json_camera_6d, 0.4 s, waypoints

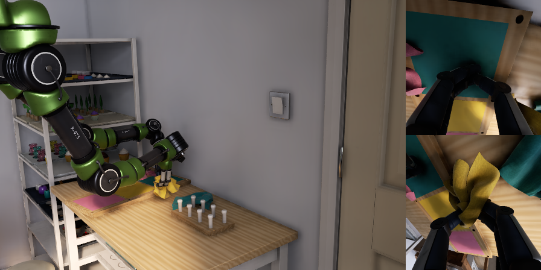R -171 196 1622, -17 88 45, 46 47 -75, 0, tips 0 -10 147, 12 2 144, -12 1 144. L -173 201 1800, 3 98 22, 73 13 -67, 0, tips 0 -6 140, 12 5 142, -12 4 141. Base. Camera 1383, -3 -98 -21
{"right": {"position": [-0.171, 0.196, 1.622], "rotation": [0.872, -0.073, 0.484, 0.458, 0.473, -0.753], "gripper": 0.000, "thumb": [0.000, -0.010, 0.147], "index": [0.012, 0.002, 0.144], "middle": [-0.012, 0.001, 0.144]}, "left": {"position": [-0.173, 0.201, 1.800], "rotation": [0.683, -0.178, 0.708, 0.730, 0.125, -0.672], "gripper": 0.000, "thumb": [0.000, -0.006, 0.140], "index": [0.012, 0.005, 0.142], "middle": [-0.012, 0.004, 0.141]}, "base": [0.000, 0.000, 0.000]}

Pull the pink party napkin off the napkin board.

{"right": {"position": [-0.169, 0.197, 1.623], "rotation": [0.872, -0.071, 0.484, 0.457, 0.473, -0.753], "gripper": 0.000, "thumb": [0.000, 0.027, 0.121], "index": [0.012, -0.019, 0.133], "middle": [-0.012, -0.019, 0.132]}, "left": {"position": [-0.173, 0.218, 1.804], "rotation": [0.683, -0.170, 0.710, 0.730, 0.130, -0.671], "gripper": 0.000, "thumb": [0.000, -0.023, 0.126], "index": [0.012, 0.019, 0.133], "middle": [-0.012, 0.019, 0.133]}, "base": [0.000, 0.000, -0.001]}
